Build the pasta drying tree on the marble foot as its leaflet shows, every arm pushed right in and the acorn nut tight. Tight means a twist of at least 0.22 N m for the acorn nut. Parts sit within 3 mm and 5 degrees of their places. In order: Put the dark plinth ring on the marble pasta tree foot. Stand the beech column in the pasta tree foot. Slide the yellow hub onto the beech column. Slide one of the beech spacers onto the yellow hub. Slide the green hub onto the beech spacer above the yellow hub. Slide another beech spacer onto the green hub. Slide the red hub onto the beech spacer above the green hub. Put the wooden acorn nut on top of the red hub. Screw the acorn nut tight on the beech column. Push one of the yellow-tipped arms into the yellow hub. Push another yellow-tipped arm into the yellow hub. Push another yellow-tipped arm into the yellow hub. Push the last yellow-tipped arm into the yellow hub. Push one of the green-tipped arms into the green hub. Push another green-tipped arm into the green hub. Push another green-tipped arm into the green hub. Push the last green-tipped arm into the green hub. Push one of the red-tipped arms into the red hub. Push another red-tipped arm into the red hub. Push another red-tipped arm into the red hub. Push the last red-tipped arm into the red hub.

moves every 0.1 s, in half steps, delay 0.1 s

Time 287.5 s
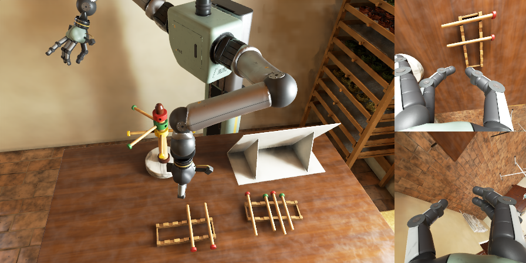C543 R367659532461587469456453424048t500466645i523532646m500531647r477602629e398595628 L493713398500600500501500400018t500519645i523400632m500483647r477399631e560618419

L533536461500432500500e509532496
L535538461500432500500
L535538461498432500500
L537538458498432500500
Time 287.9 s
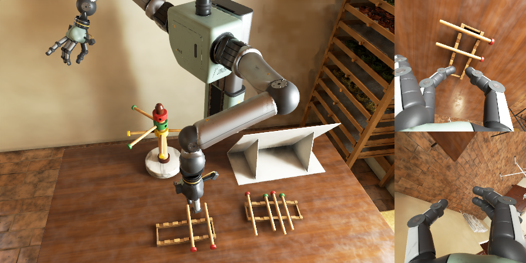C543 R367659532461587469456453424048t500466645i523532646m500531647r477602629e398595628 L500721389500600500551500414018t500519645i523400632m500483647r477399631e563624419

L538540456500432500500
L540542453500432500500
L540544453498436500500
L540544455498442500500e495532497
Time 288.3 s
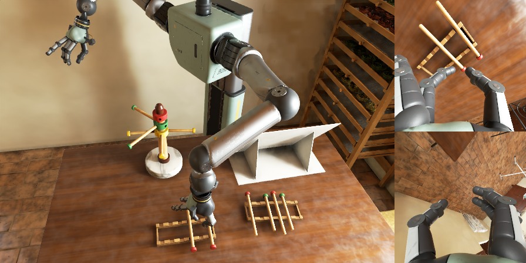C543 R367659532461587469456453424048t500466645i523532646m500531647r477602629e398595628 L508731379500600501586500450018t500519645i523400632m500483647r477399631e563629418

L535536462498454500500e496536499
L527526472498468500500
L515512485498484500500
hold
